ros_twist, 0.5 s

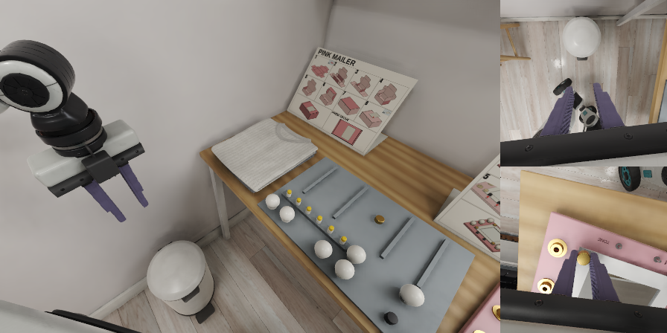R 125 -602 47, 0 0 -100, 57 82 0, 22. L 319 303 224, 0 0 -100, 86 -51 0, 36. Base. Camera 148 19 585, 67 16 -73, 23 -97 0

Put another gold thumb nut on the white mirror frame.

right_twist: {linear: {x: -0.001, y: 0.000, z: -0.001}, angular: {x: 0.00, y: 0.00, z: -1.21}}
right_gripper: {position: 0.000}
left_twist: {linear: {x: 0.000, y: 0.000, z: 0.000}, angular: {x: 0.00, y: 0.00, z: 0.00}}
left_gripper: {position: 0.036}
cmd_vel: {linear: {x: 0.000, y: 0.000}, angular: {z: 0.000}}
